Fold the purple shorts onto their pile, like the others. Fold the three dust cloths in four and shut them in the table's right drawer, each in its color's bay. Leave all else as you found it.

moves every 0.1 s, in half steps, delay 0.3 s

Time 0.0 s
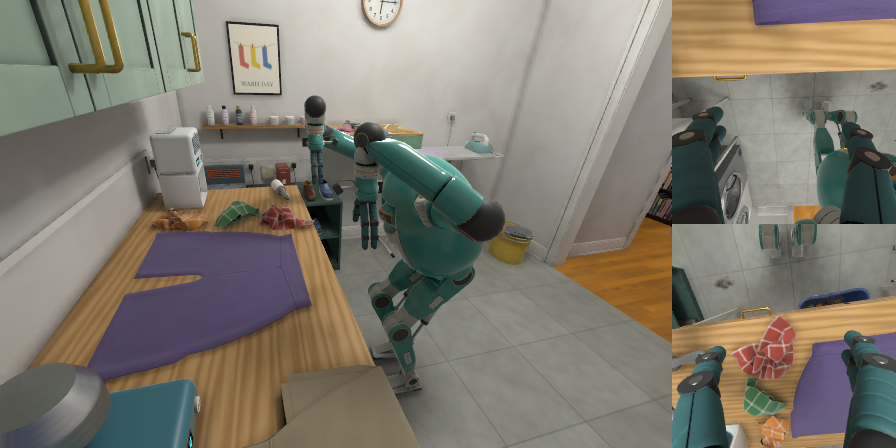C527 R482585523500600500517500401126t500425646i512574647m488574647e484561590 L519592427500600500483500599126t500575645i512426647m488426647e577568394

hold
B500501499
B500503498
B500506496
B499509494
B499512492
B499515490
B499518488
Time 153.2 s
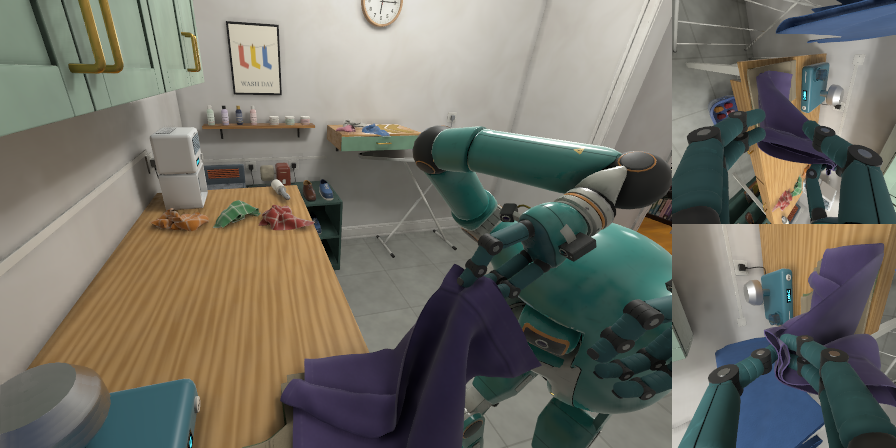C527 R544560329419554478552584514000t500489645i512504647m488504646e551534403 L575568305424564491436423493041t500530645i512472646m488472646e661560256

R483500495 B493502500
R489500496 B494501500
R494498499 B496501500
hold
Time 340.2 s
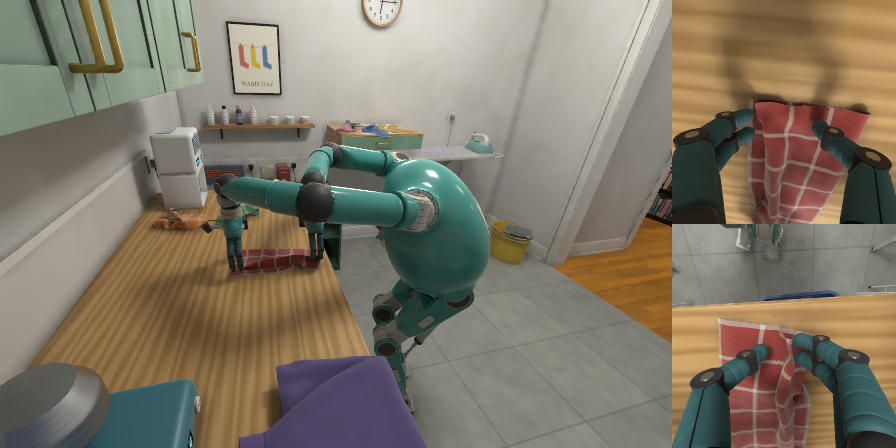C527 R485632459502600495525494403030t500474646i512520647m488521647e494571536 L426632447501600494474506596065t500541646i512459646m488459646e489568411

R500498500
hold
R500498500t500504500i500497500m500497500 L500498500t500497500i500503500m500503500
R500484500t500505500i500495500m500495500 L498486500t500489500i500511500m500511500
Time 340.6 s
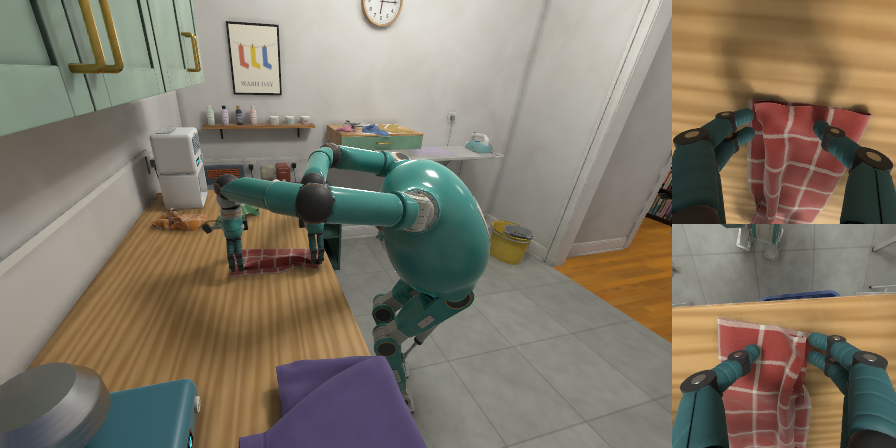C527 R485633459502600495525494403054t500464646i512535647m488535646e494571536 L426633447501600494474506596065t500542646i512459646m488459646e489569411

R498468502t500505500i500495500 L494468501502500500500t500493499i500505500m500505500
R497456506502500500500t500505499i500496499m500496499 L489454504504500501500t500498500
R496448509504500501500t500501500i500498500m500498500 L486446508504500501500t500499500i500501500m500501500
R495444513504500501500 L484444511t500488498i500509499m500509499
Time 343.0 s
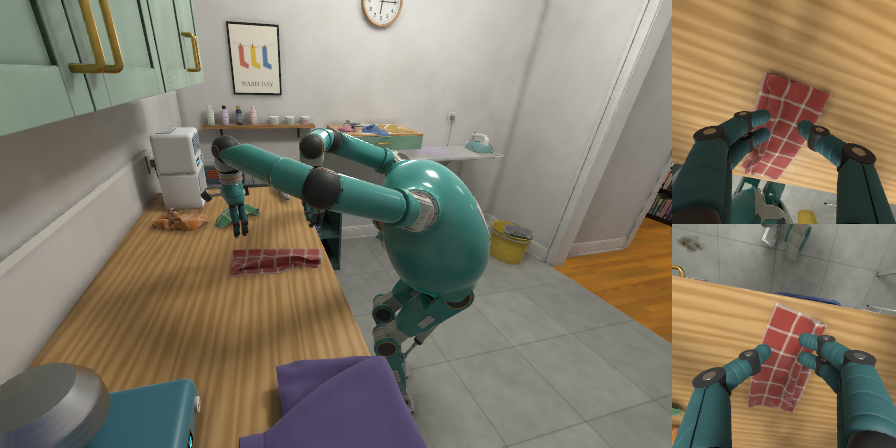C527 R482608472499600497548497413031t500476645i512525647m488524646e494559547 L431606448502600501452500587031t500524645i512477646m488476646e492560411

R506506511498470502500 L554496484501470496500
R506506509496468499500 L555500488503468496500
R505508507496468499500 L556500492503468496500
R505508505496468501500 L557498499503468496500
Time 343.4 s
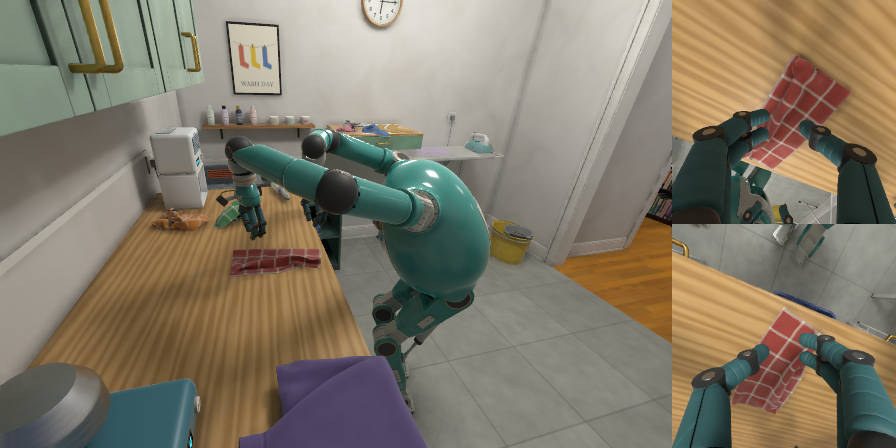C527 R483609475499600495568497427033t500475646i512524647m488525647e492560552 L444605444504600503431500573033t500525646i512476646m488476647e502558399

R506508503498468502500 L556500505503468496500
R504508501498468502500 L555504510501466496500
R504510499496466501500 L556506515501466496500
R504512501496468501500e496508509 L560512517503468496500
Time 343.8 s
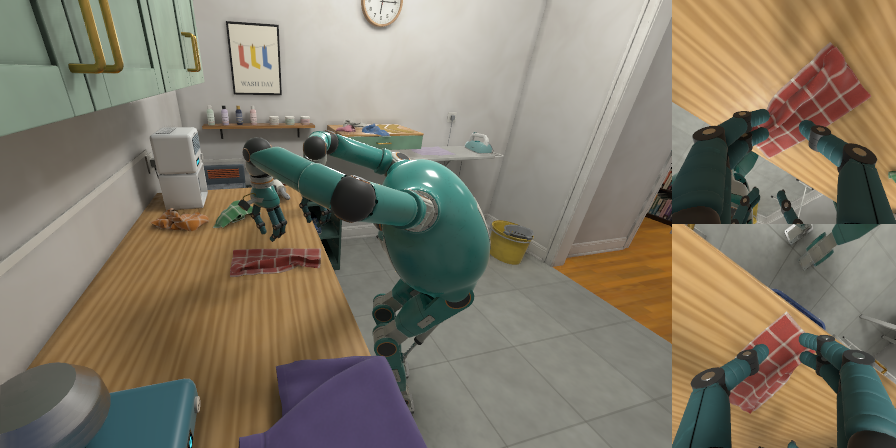C527 R485611477500600492583495444033t500474646i512524647m488525647e491563555 L455605443504600506417500556033t500525646i512476646m488476647e509558393

R502512500498468502500 L563520520503468494500
R502512498498468502500 L561526520503468494500
R503516496496470499500 L555530519503468496500
R503518496496472499500 L548532517503470496500
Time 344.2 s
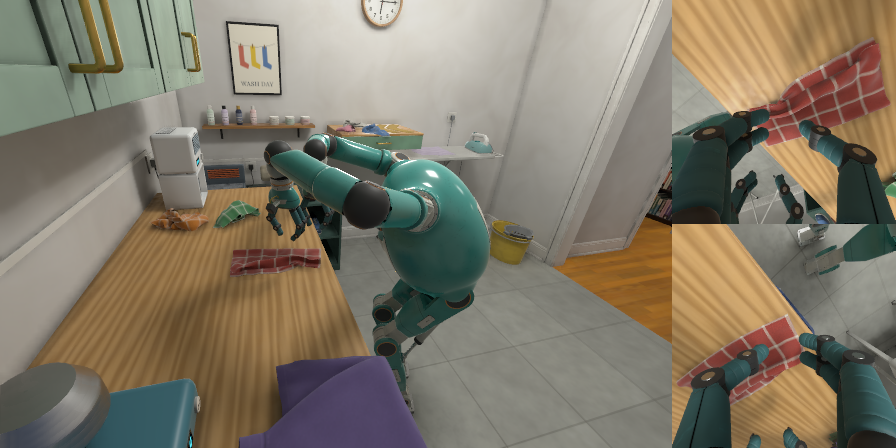C527 R485613477502599490594495466033t500474646i512524647m488525647e490565556 L468607447504600508406501533033t500525646i512476646m488476647e515559388

R503520496498472502500 L542534516503472496500
R502520498498474502500 L534534513501474496500
R500522498498476502500 L526536511501476496500
R500528498498484500500 L519538508502484498500
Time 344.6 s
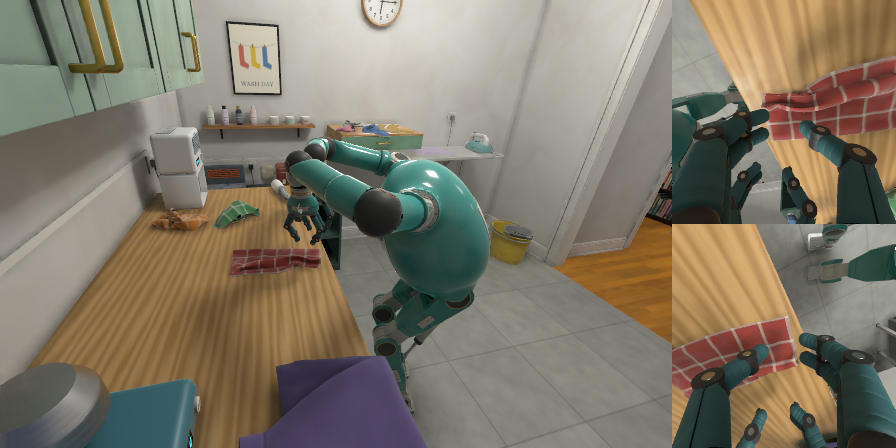C527 R486617476504599488599495489033t500474646i512524647m488525647e489569557 L480614451505599511401503510033t500525646i512476646m488475647e521561384

R500536498498492500500 L515540507502492500500
R501542496 L509544506e500500500
R501548496 L505546505
R501546496e498516500 L503544505
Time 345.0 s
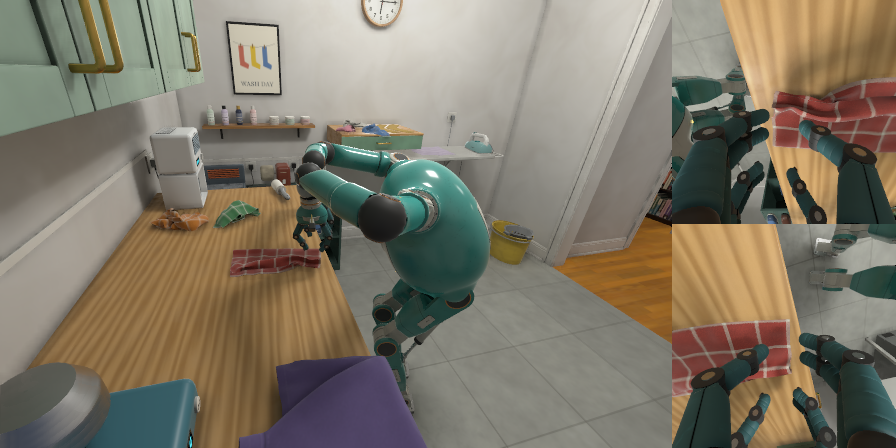C527 R486623475506599487600495504033t500474646i512524647m488525647e488574557 L485622453504599513400505495033t500525646i512476646m488475647e523563382

R500540498e498514500 L504540503
R500522498 L502522502
R500508500
hold
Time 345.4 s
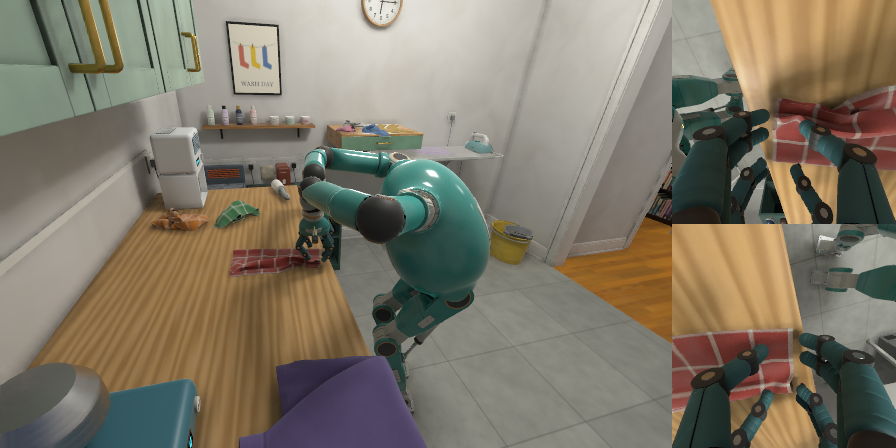C527 R486632475505599487600495505033t500474646i512524647m488525647e487579557 L487632454504599513400505495033t500525646i512476646m488475647e522564383

hold
R500502500
R500504500 L500502500
R500506500 L500506500
R500506498 L500506500
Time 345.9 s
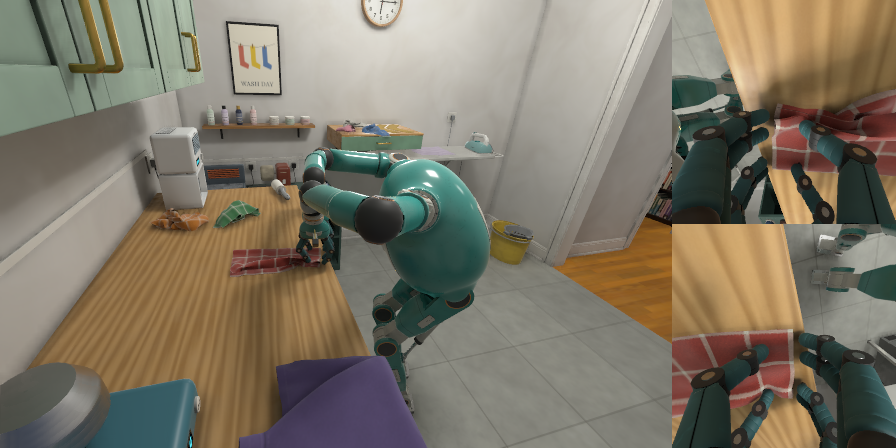C527 R486634474505599486600495505033t500474646i512524647m488525647e487580557 L487634454504599513400505495033t500525646i512476646m488475647e521564383

R500508498 L500506500
R500510500 L502508500
L502506500
hold
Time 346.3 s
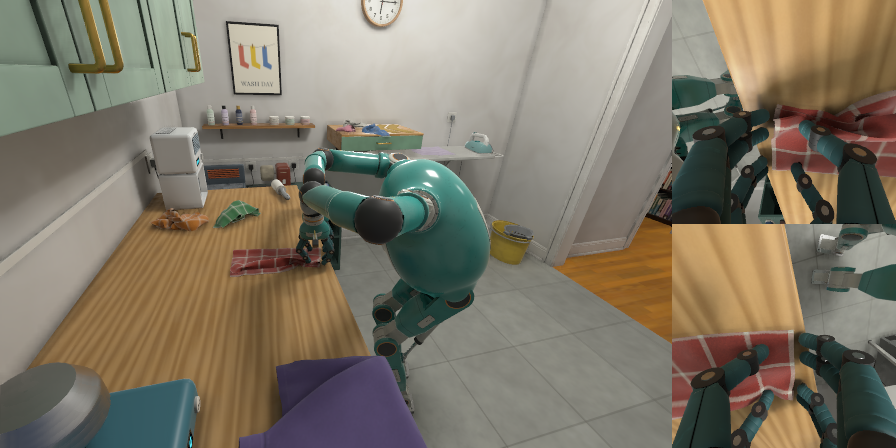C527 R486635474505599486600496505033t500475645i512524647m488525647e487580557 L487635454504599513400505495032t500525645i512476646m488475647e521565383

L500506500
Ri500500499
hold
Rt500503501i500495500m500495500 Lt500497500i500504500m500504500
R502508500t500504501m500494500 Lt500496500i500505500m500505500
Rm500494499 Li500505500m500505500
R502508500t500505500i500495500m500494500 Lt500496500i500505500m500505500
Rt500505500i500495500m500495500 Lt500496500i500505500m500505500
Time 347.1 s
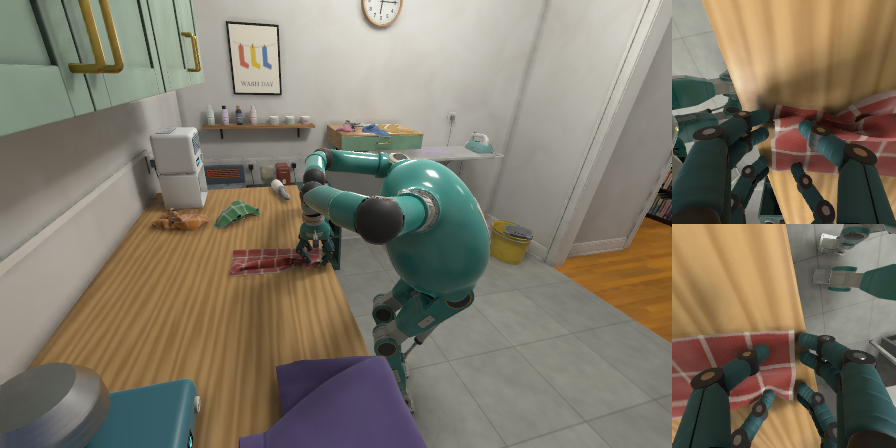C527 R486635474504599486600496504031t500476645i512523646m488524647e487580557 L487635454503599513400504495031t500525645i512477647m488476647e521565383

R502506500t500505500i500495500m500495500 Li500505500m500505500
Rt500505500i500495500m500494500 Lt500497501i500505500m500505500
R500508500t500505500i500494500m500495500 L502506500t500497501i500505500m500505500
Rt500505500i500494500m500495500 Lt500496501i500505500m500505500
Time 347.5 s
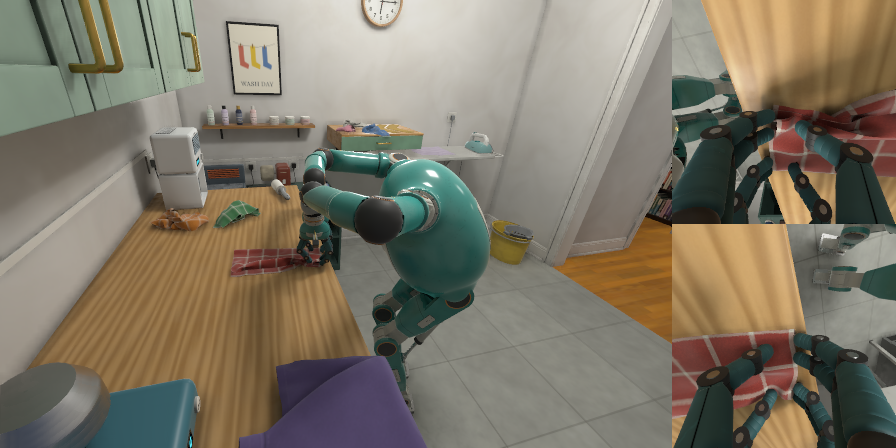C527 R486635474504599486600496505020t500480645i512518647m488517647e487580557 L487635454503599513400504495021t500520645i512483647m488482647e521565383

R500508500t500505500i500494500m500494500 Lt500495500i500506500m500505500
Rt500505500i500494500m500494500 Lt500501500i500507499m500505500
Rt500506500i500493500m500494500 L500508498t500501500i500508499m500505500
Rt500506499i500493499m500494499 Li500507499m500506500
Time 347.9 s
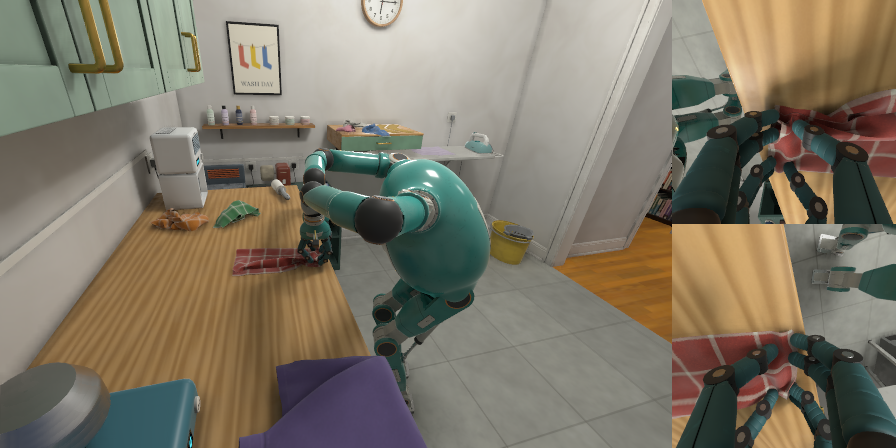C527 R487635474505599486600495505009t500486646i512514647m488511647e487581557 L487635455503599513400504495012t500517646i512487647m488489647e521565383

R498508500t500507499i500492499m500494499 Li500507499m500506499
Ri500492499 Li500507499m500506499
Rt500502499i500497499m500498499 Lt500497499i500504498m500503499
R496508501t500510495i500491496m500492496 Lt500490496i500507496m500507496
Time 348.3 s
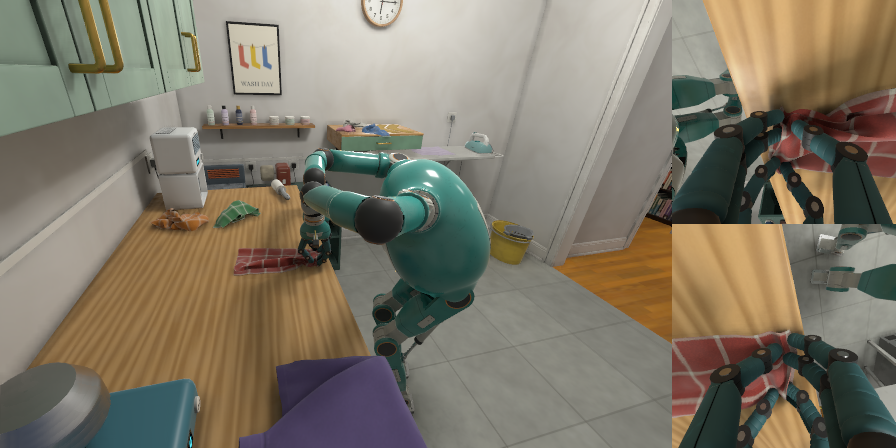C527 R487635474505599486600495505001t500490646i512511648m488504647e487580557 L487635455503599513400504495006t500517645i512493647m488495647e521565383

Rt500517491i500485493m500486493 Lt500483493i500512494m500512494
Rt500521489i500482492m500483492 Lt500483493i500512494m500513494
L500504500
L500506500m500513493
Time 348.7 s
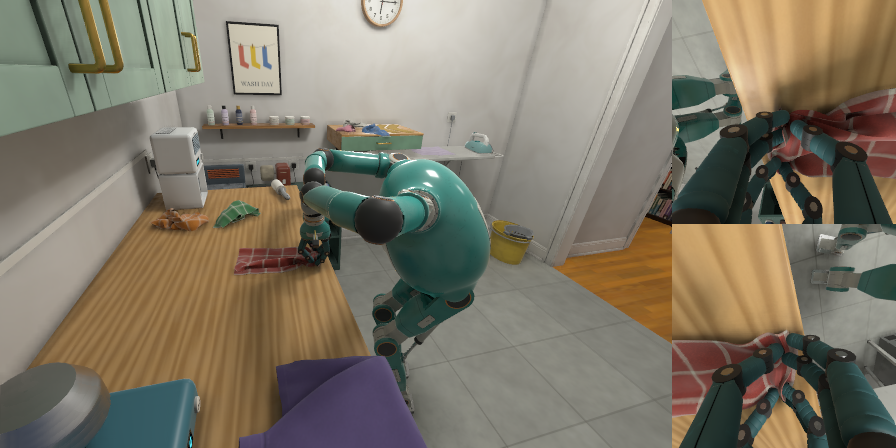C527 R487635474505599486600495505000t500491646i512510647m488504647e487580557 L487635455503599513400504495000t500515644i512498645m488499646e521565383

Lt500487494i500507497
Rm500484492
Lm500513493
Lt500487494i500506497
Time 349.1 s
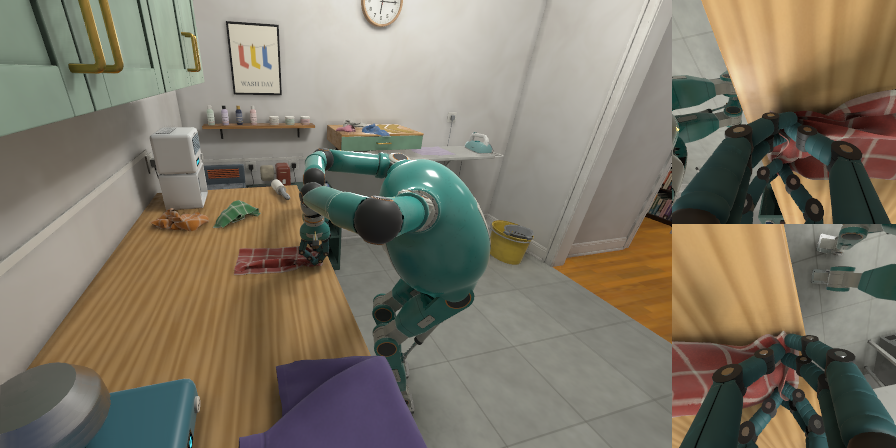C527 R487635474505599486600495505000t500493645i512509647m488503647e487581557 L487635454504599513400504495000t500509643i512506642m488499646e521565383

hold
R500504502 L500502500
R500496502502498500500 L500492500m500514493
R500488502 L502482500500498498500
R502478502500498500500 L502474500
R504470503500496500500t500516492i500488494m500486493 L504468501500498498500
R506468503t500510496i500492497m500490496 L506468503500496500500
R506470503502498500500t500509496i500493497m500491496 L507470503500496500500
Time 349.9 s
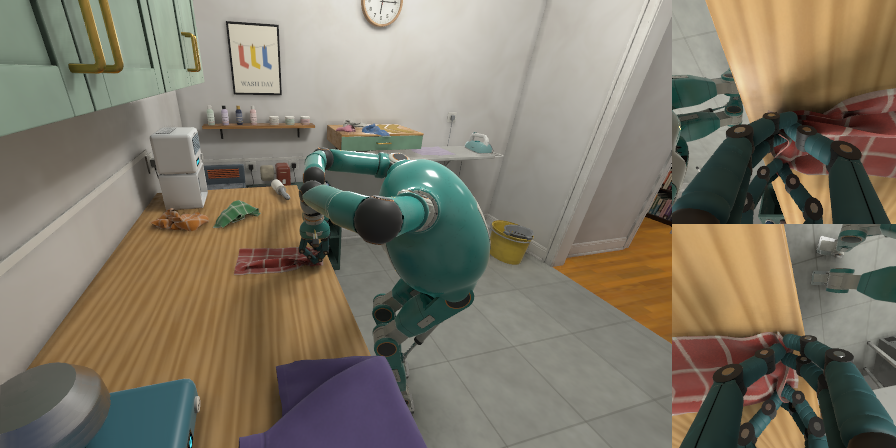C527 R487634474505599487600495506000t500493645i512507646m488503647e487580556 L487633455504599513400505494000t500509643i512506643m488500646e521565383

R506474501 L510474502
R506480501500498500500 L508480501
hold
hold
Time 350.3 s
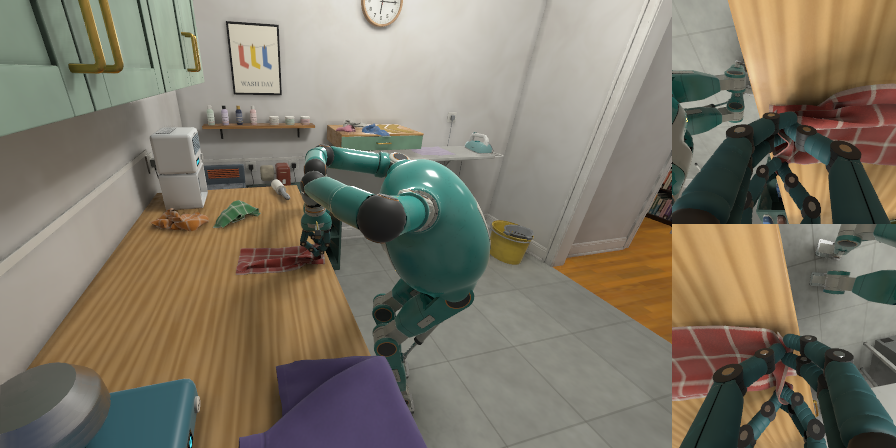C527 R488627475505599488600496508000t500493645i512507647m488504647e487576557 L488627455504599513400506492000t500509643i512506643m488500646e523563382

Lt500487494
L500500500
hold
Li500507497m500514493
Li500507496
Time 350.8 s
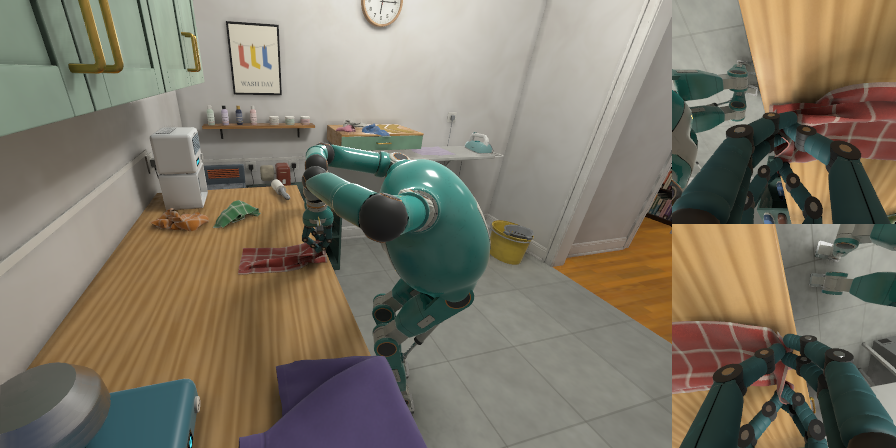C527 R488624475505599488600496509000t500493645i512507647m488504647e487575557 L489624455505599513400506492000t500508643i512506643m488500646e523563382

hold
Lt500486493m500515492
Li500507496
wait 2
R500500502 L498500502 B500500501
R497500506 L495500505 B499501503
R494500511500502500500 L492500511500502500500 B498501505
R491500515500504500500 L489500514 B496502507
R488500518500504500500 L484500519500504500500 B495503509
R486500522500504500500 L482500521500506500500 B495503512
R483500525500506500500 L479500525500506500500 B494503514
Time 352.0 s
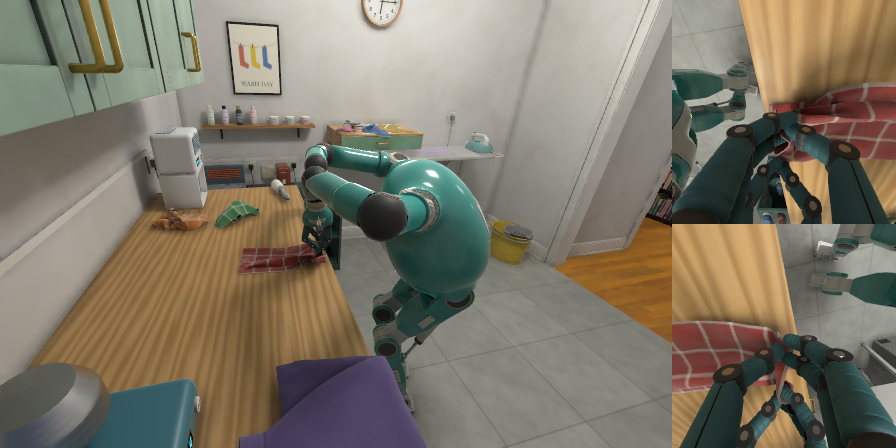C527 R488625475506599488600495509000t500493645i512507647m488504647e487575557 L489624455505599513401506492000t500508643i512506643m488500646e523563382

R478500532500508500500 L476500532500506500500 B493504516
R479500535500506500500e498494532 L473500534500506500500 B492504517
R477500536500506500500 L471500535500506500500e461484531 B491504518
R474500540500508500500 L468500539500508500500 B491505520
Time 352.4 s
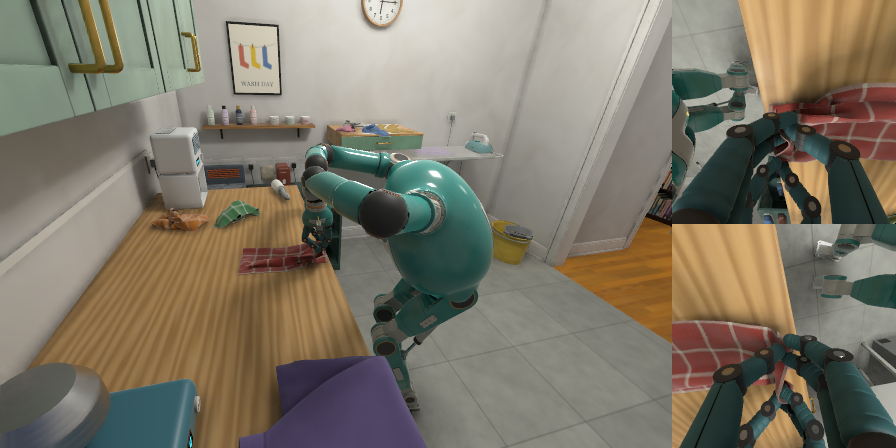C527 R488624475506599487600495509000t500493645i512507647m488504647e487576557 L489624455505599513401506492000t500508643i512506643m488500646e523561383

R474500542502510500500 L468498541500510502500 B491506521
R472502541502510498500 L465500542502508500500 B490506522
R471500543500508500500 L465500542502508500500 B489505523
R471500545500508500500 L467500545500510500500 B489505523
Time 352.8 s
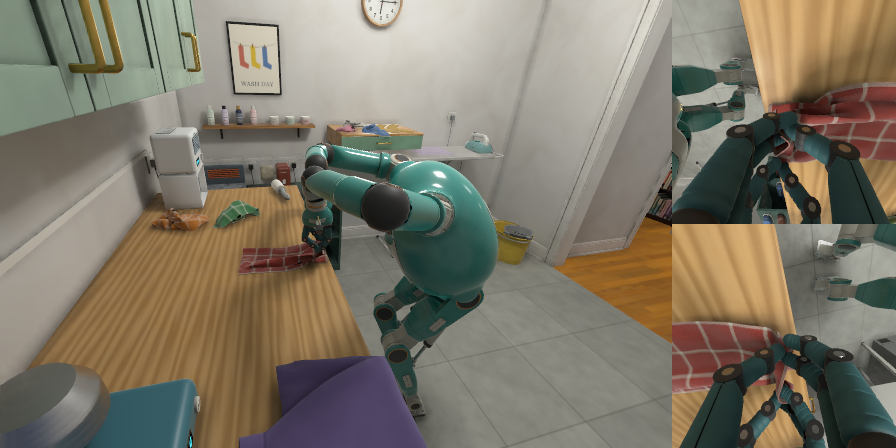C527 R488624476506599487600496509000t500493645i512507647m488504647e487575557 L489624456505599513401506492000t500508643i512506643m488500646e524558384

R471500547500510500500 L465500546500510502500 B489506523
R471500545500510500500 L463500544500510502500 B490506523
R472500541500508500500 L464500542500508500500 B490505523
R471500543500508500500 L465500542500508500500e463494544 B490505522
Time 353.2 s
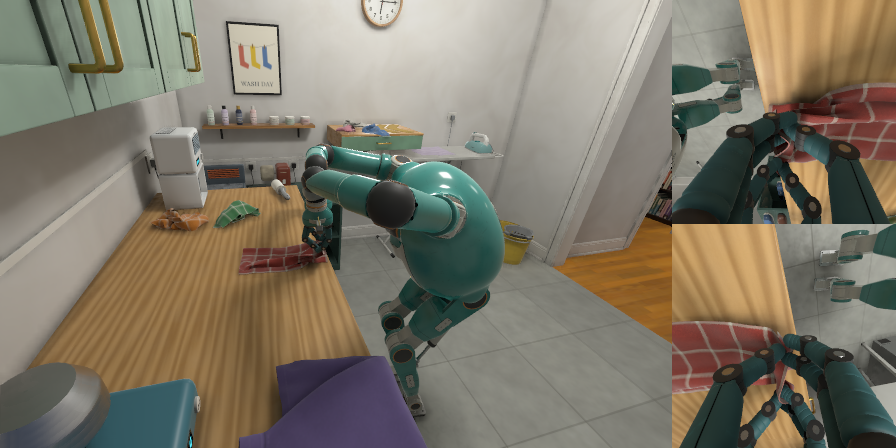C527 R488624476506599488600495508000t500493645i512507647m488504647e488577557 L489624456505599513401506492000t500508643i512506643m488500646e528557386

R473500544500510500500 L467500543500508500500 B490505522
R476500540502508500500e503492535 L470498539502508500500 B490505521
R477500536502506500500 L471500535502508500500 B491505519
R478500532500506500500 L473500534500508502500 B492505517
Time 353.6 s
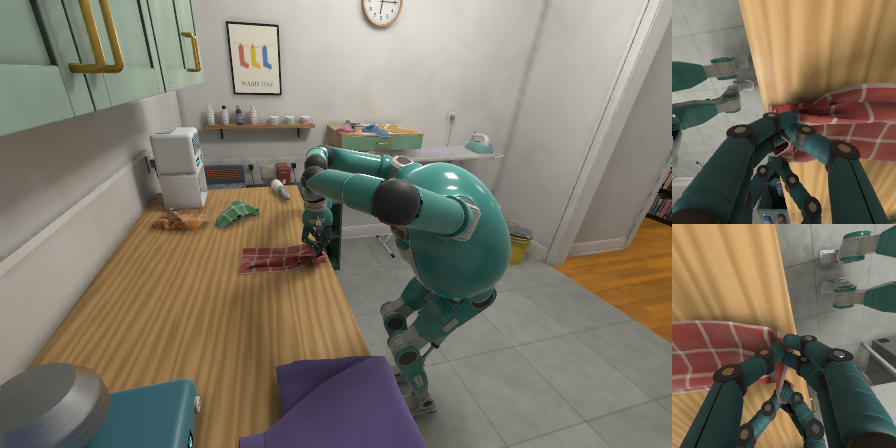C527 R488625476506599487600495509000t500493645i512507647m488504647e488577557 L489624456505599513401506492000t500508643i512506643m488500646e530557389

R478502530500508500500 L474500532500506502500 B493504516
R480500529500506500500 L476500528500504500500 B494503515
R483500523500504500500 L481500523500504500500 B494503513
R486502520500504500500 L484500519500504500500 B495503510
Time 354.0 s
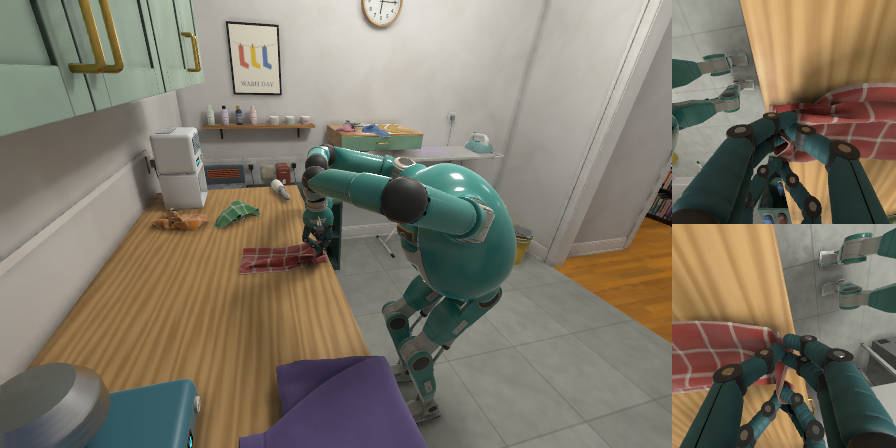C527 R489625475506599488599495509000t500493645i512507647m488504647e490577556 L489624455505599513400506492000t500508643i512506643m488500646e535557391

R491500515500504500500 L487500514500504500500 B496502508
R494500511 L490500510 B498501506
R495500507 L495500507 B499501503
hold
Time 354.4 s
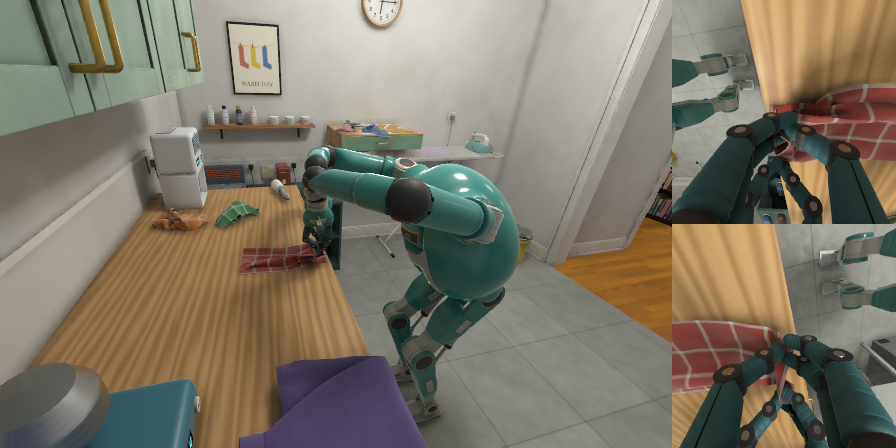C527 R489625475506599488599495509000t500493645i512507647m488504647e490577556 L490624455505599513401506491000t500508643i512506643m488500646e537558393

hold
L500500500
hold
hold
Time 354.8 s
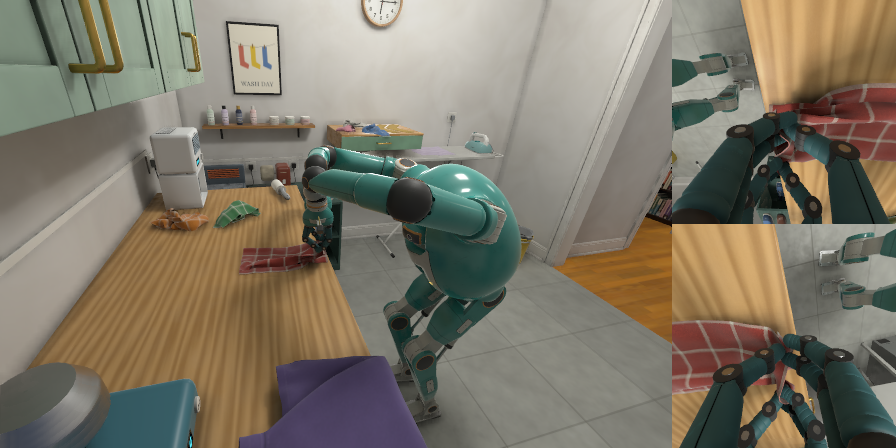C527 R488625475506599488599495509000t500493645i512507647m488504647e491577556 L489624455505599513401506491000t500508643i512506643m488500646e537558394

hold
R502502500500500502500 L502502500500500502500
R504504501499498504500 L504504501499500504500
R504504503499496506500 L506506501499500506500
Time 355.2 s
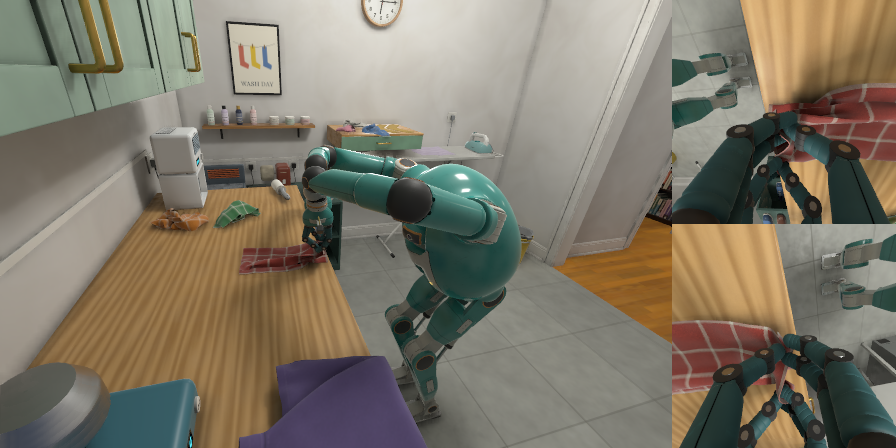C527 R488625475506599488599495509000t500493645i512507647m488504647e491577556 L489624455505599513401506491000t500508643i512506643m488500646e537558394

R506504503499496506500 L506506501499498506500
R507504503499496506500 L506508501499498508500
R506506503499496508500 L508510501499500508500
R508506501499496508500 L510510502498500510500
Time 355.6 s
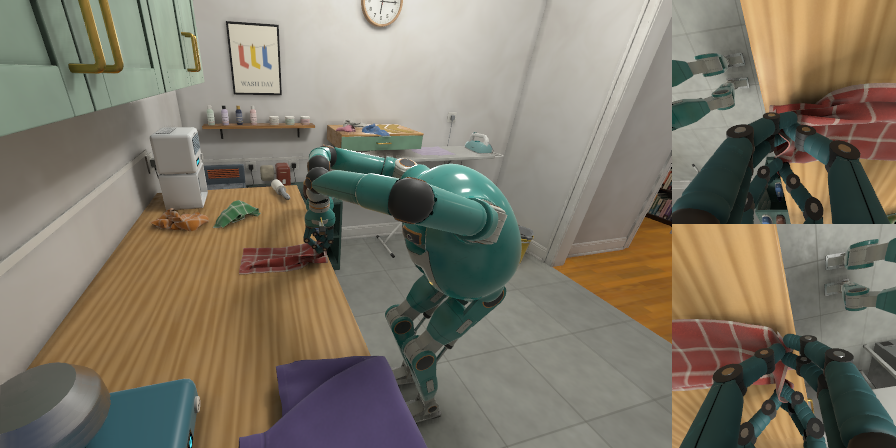C527 R489625476503599487599499511000t500493645i512507647m488504647e491577557 L490625456502599512400503491000t500508643i512506643m488500646e538558393

R508506501498496510500 L510510500498498510500
R510508502498496510500 L510510500498498510500
R509508504498494510500 L510512502498498510500
R509508504498494510500 L510512502498498510500
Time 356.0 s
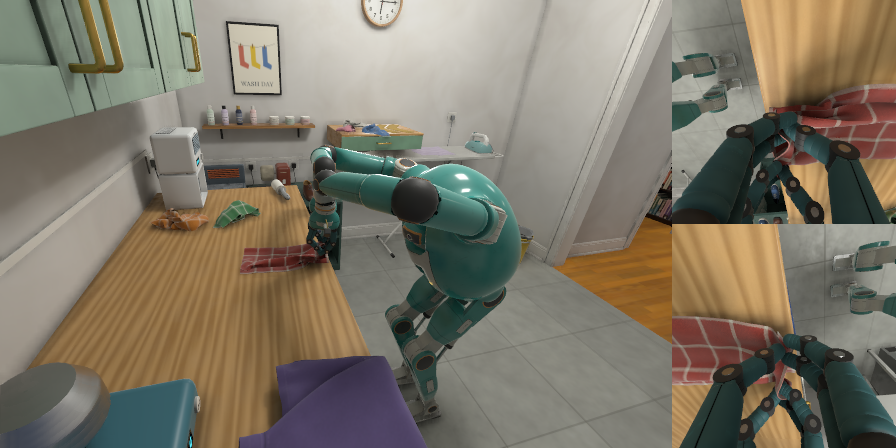C527 R491626476497599486599505514000t500493645i512507647m488504647e491577558 L492627456495599511401496490000t500508643i512506643m488500646e540557391

R507508503499496508500 L510512502500500510500
R508506501500496508500 L510512502498500510500
R508506501500496508500 L510510502499498508500
R506506501499496508500 L508508501499498506500
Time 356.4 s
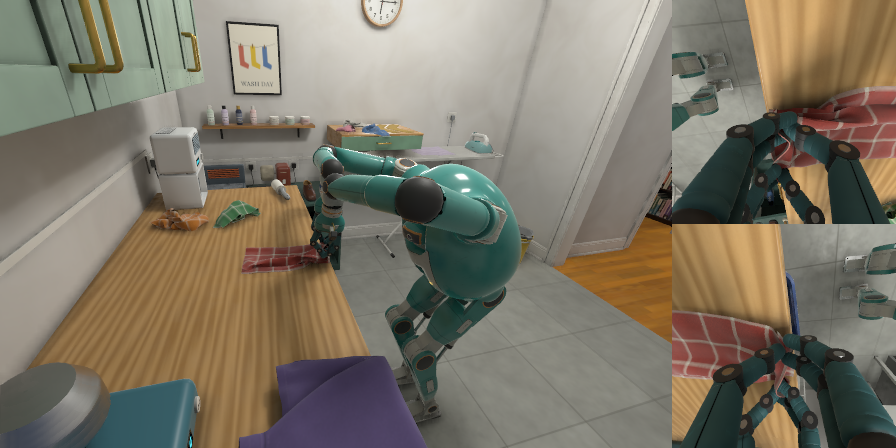C527 R493628477490598484598513518000t500493645i512507647m488504647e491578560 L494630456486599510401487489000t500508643i512506643m488500646e542556389

R506504503499496506500 L506508501499500506500
R506504503499496506500 L506506501499500506500
R504504501 L504504501499500506500
R502502500500500502500 L502502500
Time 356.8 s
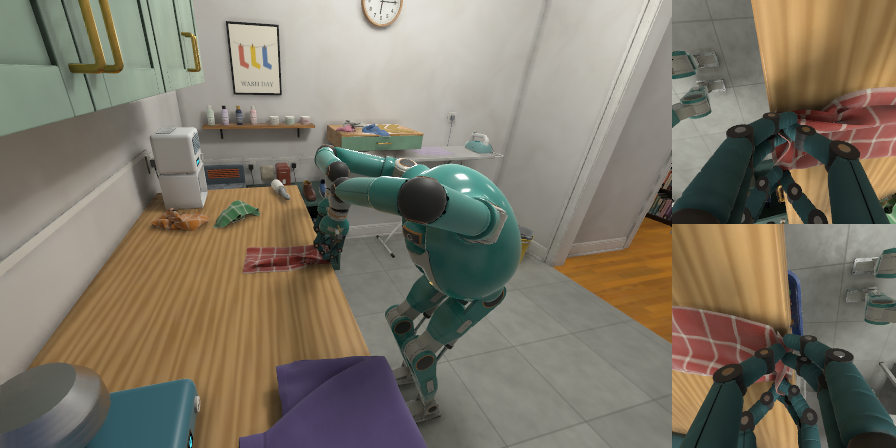C527 R494629477485597483596518521000t500493645i512507647m488504647e491578560 L496632457481598509402482488000t500508643i512506643m488500646e542556389

hold
hold
hold
hold
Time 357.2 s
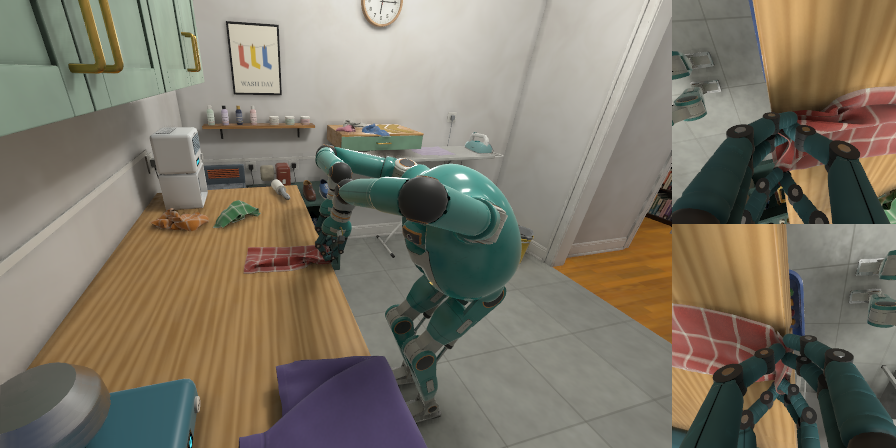C527 R495630477483597483595521522000t500493645i512507647m488504647e491578561 L496633457478597508403479489000t500508643i512506643m488500646e543556388

hold
L500500500500500502500t500487494m500514493
L502500502497498506500t500495497i500498500m500504496
L504498503497498507500t500509501i500480503m500486500
L504496503496500509500t500520502i500475503m500474500
L504498503496500511500t500522503i500471503m500474500
L503500505494498511500m500482501
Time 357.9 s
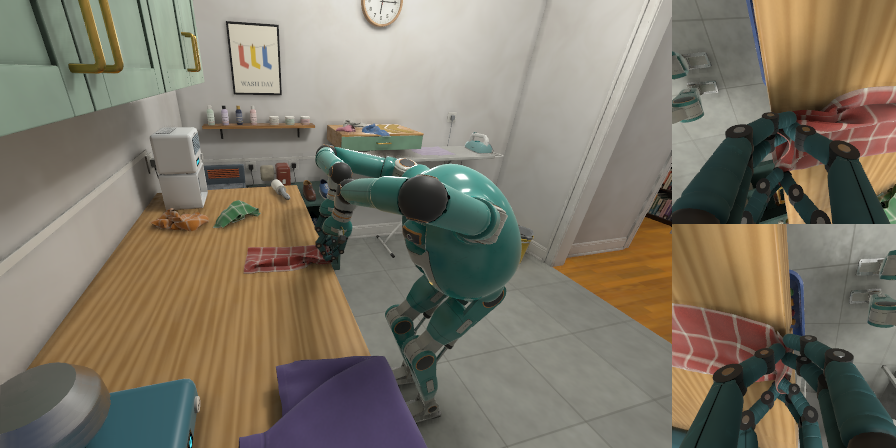C527 R494630477483597483595521522000t500493645i512507647m488504647e491578561 L496633457475597506404476488000t500508643i512504643m488499646e543555389

L505500507494500511500t500505500m500492500e499482514
L503500507495500513500t500501500
L503502505495500513500i500498500
L503502505495502513500
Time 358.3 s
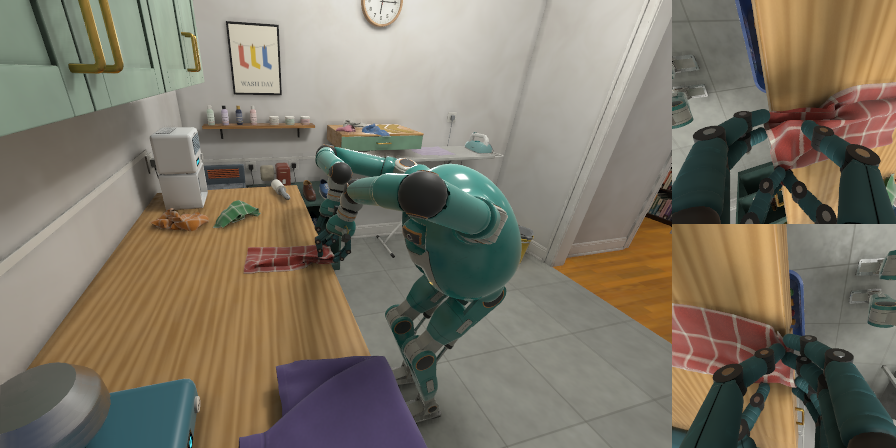C527 R494630477483597483595521522000t500493645i512507647m488504647e491578561 L497632458468595503406468489038t500529645i512475646m488473646e543553390

L503504505495502515500
L503504507495500515500
L503504505495500515500
L501504504495500515500
